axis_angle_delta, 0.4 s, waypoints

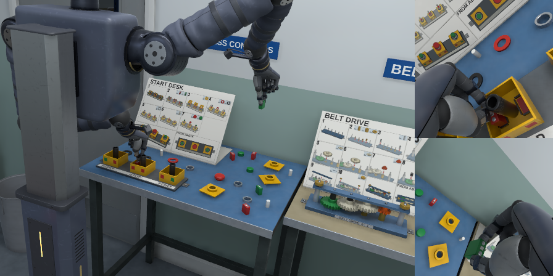R 461 -418 324, -2 -14 -99, 99 -13 0, 10, tips 15 30 124, 15 63 125, 6 45 63, -10 43 56, -22 42 51. L 332 -8 54, 2 3 -100, -100 6 -2, 0, tips 15 -46 121, 17 -55 125, 7 -44 67, -10 -42 60, -22 -41 54. Camera -843 -676 700, 88 30 -38, 36 -93 8

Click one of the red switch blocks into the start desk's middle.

right position: 0.0 0.0 0.0; rotation: 0.66 0.31 0.68 0.7; gripper: 0.0; thumb: 0.4 3.6 -1.6; index: 0.7 -3.5 -1.8; middle: 0.0 0.0 0.0; ring: 0.0 0.0 0.0; little: 0.1 -0.1 0.0
left position: -0.4 0.0 0.2; rotation: 0.23 0.97 -0.09 0.8; thumb: 0.0 0.6 0.3; index: -0.1 -0.2 0.0; middle: 0.0 0.0 0.7; ring: 0.0 0.1 0.6; little: 0.0 0.2 0.5
